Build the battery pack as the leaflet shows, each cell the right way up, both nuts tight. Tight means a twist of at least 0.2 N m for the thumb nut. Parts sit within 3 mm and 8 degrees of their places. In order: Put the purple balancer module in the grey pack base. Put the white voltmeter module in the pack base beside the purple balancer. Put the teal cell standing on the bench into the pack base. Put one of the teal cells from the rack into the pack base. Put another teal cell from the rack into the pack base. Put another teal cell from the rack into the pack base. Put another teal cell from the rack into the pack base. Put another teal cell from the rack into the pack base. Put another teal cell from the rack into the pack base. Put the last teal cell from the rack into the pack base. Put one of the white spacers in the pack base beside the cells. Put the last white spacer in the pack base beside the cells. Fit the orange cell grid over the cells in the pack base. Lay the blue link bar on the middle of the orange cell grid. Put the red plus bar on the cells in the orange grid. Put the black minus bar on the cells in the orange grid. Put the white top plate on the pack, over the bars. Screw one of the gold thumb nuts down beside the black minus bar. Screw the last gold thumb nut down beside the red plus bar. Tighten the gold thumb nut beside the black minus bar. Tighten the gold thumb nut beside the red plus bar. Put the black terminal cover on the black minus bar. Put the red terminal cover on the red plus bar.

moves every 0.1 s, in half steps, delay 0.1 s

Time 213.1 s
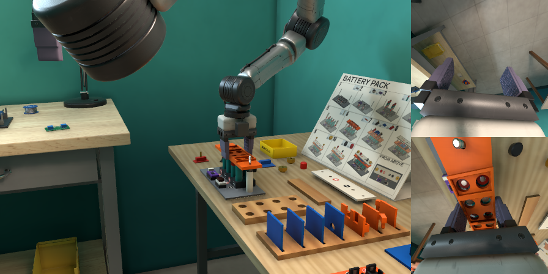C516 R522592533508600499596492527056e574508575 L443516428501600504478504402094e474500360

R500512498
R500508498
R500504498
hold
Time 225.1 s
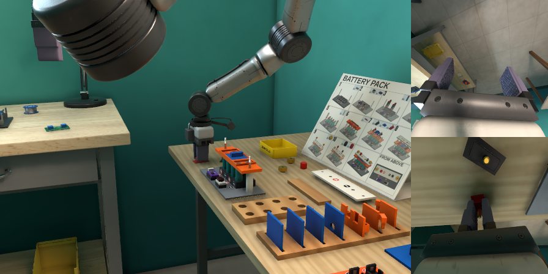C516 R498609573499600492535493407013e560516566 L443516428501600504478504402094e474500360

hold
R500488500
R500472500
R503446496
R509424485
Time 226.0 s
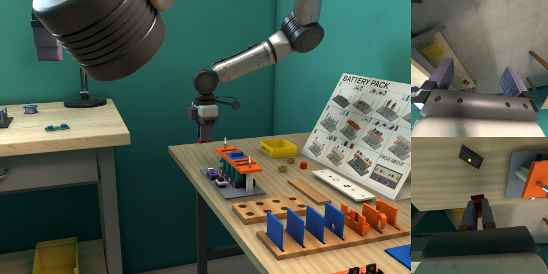C516 R502591567499600493534493406013e572509575 L443516428501600504478504403094e474500360

R555444405498506498500e552494494
R555460409500506498500
R545488425500504500500
R534520443498504500500
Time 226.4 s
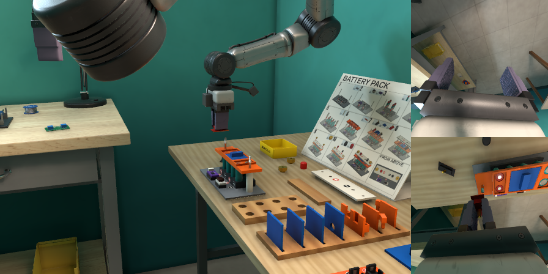C516 R513577548499600492530493405013e583506575 L443516428501600504478504402094e474500360

R521540463
R510548480
R505538493
R502524498
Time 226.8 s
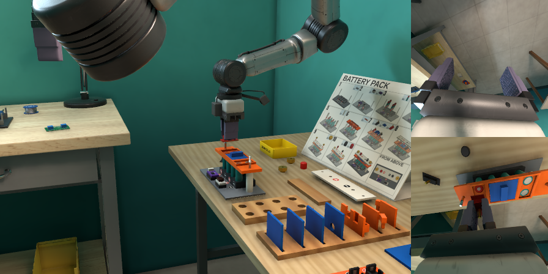C516 R519583538499600492528492404013e586510569 L443516428501600504478504402094e474500360

R502512500
R500508500
hold
hold
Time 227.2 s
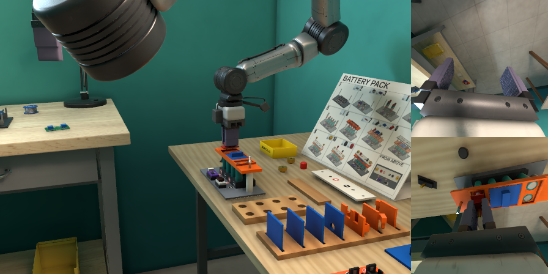C516 R520587537499600492528492404013e586512568 L443516428501600504478504402094e474500360

hold
R500502500
R502506500
R502510500
R502510500
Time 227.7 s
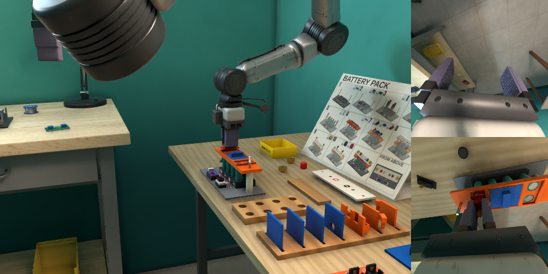C516 R520588537499600492528492404013e586512568 L443516428501600504478504402094e474500360

R500510500
R500512500
R500510500
hold
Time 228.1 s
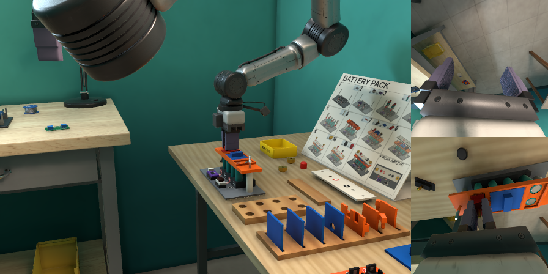C516 R520590537499600492528492404013e586513567 L443516428501600504478504402094e474500360

hold
R500500500
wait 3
R500500500500500500514
R500500500500500500507
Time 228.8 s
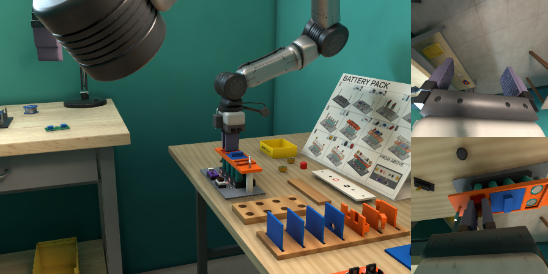C516 R520590537499600492528492404013e585513567 L443516428501600504478504402094e474500360

hold
hold
hold
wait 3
R500488500
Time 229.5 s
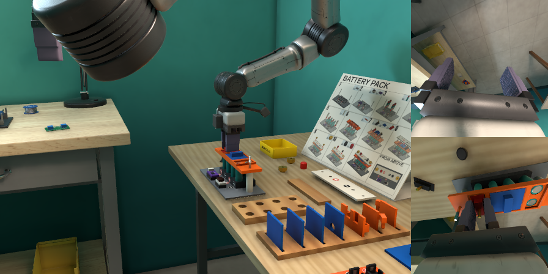C516 R520590537499600492528492404020e585513567 L443516428501600504478504402094e474500360

R500474502
R500454508500494500500
R500440518500486500508
R499450545500468500500
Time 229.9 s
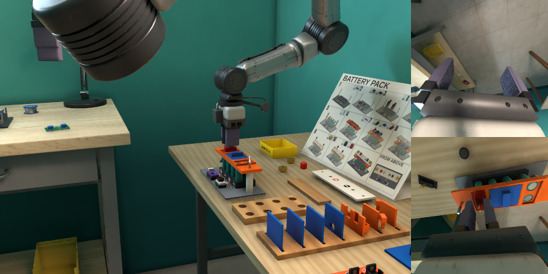C516 R520587538499600492529492404020e586510569 L443516428501600504478504402094e474500360

R497476567500452500500
R494502580500440500500
R494520584500434500500
R494532584500434500500
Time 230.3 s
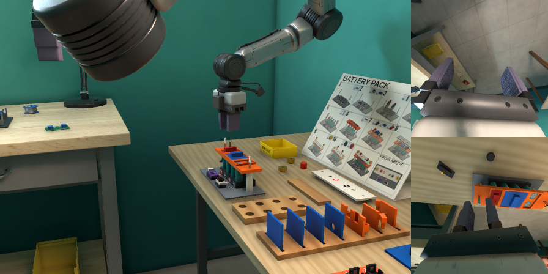C516 R520579549501600492553492416026e584500581 L443516428501600504478504402094e474500360

R494540582500436500500
R494554574500442500500
R495564564500450500500
R496564542500466500500
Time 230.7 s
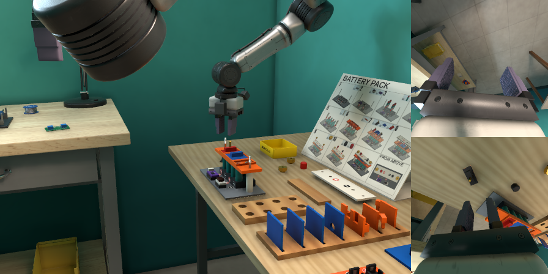C516 R518588572505600493588492454028e578495586 L443516428501600504478504402094e474500360

R498556522500482500500
R501540506
R500524502
R500514502
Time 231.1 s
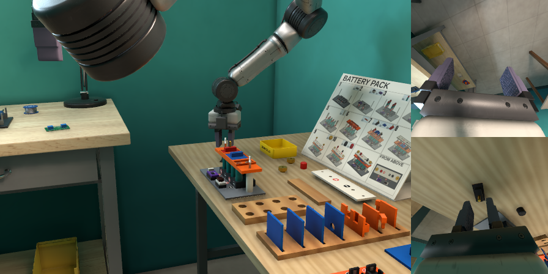C516 R518599579507600494595492469028e574500582 L443516428501600504478504402094e474500360

R500508500
R500504498
hold
hold
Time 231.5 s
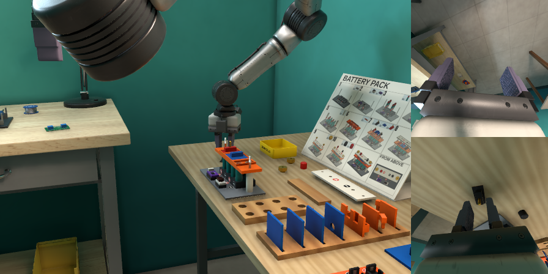C516 R518602579506600494595492469028e573501581 L443516428501600504478504402094e474500360

hold
R502512502
R502526502
R502532500
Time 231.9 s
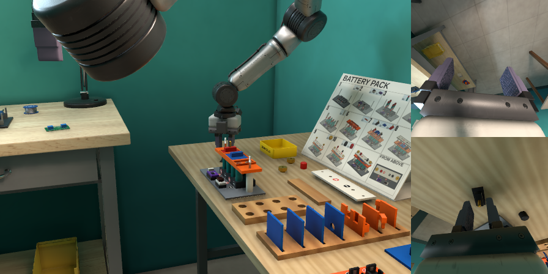C516 R518604580507600494595492469028e573502581 L443516428501600504478504402094e474500360

R500528498502500502478
R500520500
R500512500500502500500
hold
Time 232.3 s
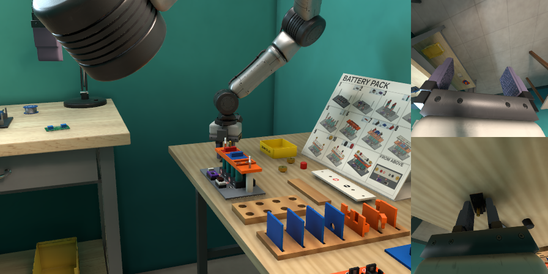C516 R518609579506600495595493469022e572505578 L443516428501600504478504402094e474500360

R498500502500500500500
hold
hold
hold
R502488500
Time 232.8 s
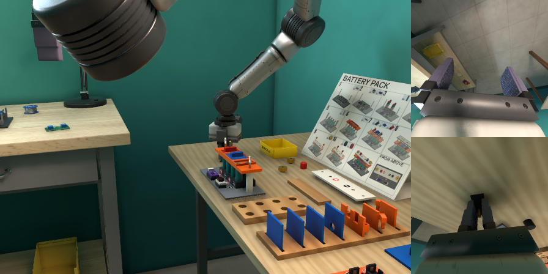C516 R518609579506600494595493468013e571506578 L443516428501600504478504402094e474500360

R502470500
R503442496500502500500
R502418488500506500500
R505404466500516500500
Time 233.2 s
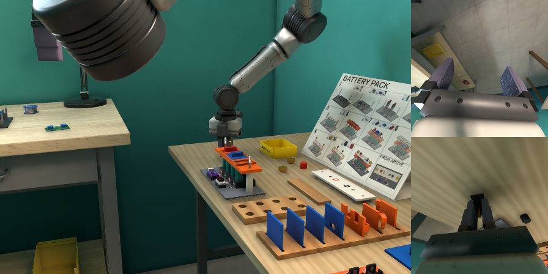C516 R518603579506600495594493468013e574502581 L443516428501600504478504402094e474500360

R507402442498526500500
R514418419498536498500
R515436405498542498500e528502493
R517454395500546500500e527524477
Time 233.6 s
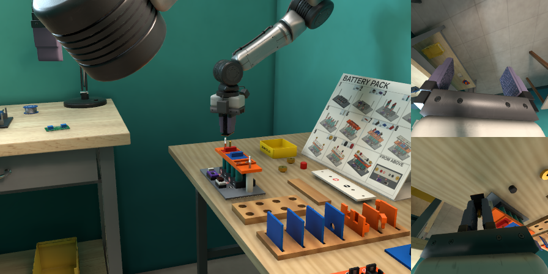C516 R520583567505600494587493452013e580492587 L443516428501600504478504402094e474500360

R517464391500548500500e525538464
R517470391500548500500
R517474393498548500500
R515482391498548500500
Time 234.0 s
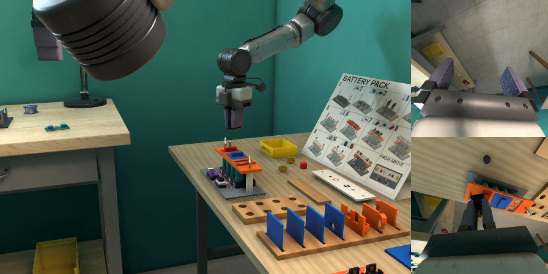C516 R524574543502600493566493425013e585499580 L443516428501600504478504402094e474500360

R515496395500548500500
R515522405500542500500
R513546425500534500500
R509558455500520500500
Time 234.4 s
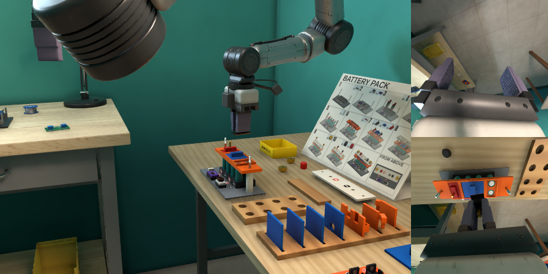C516 R527574519500600492537493407013e589513565 L443516428501600504478504402094e474500360

R504556478500510500500
R501542494
R500526500
R500514502
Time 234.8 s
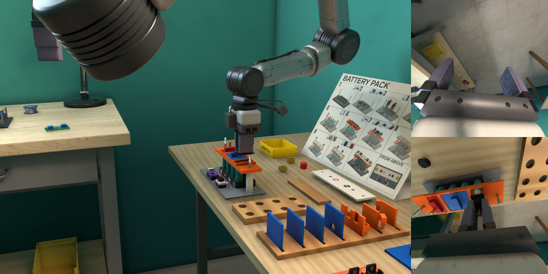C516 R528585512499600492527493404013e590518556 L443516428501600504478504402094e474500360

R500508502
hold
hold
hold
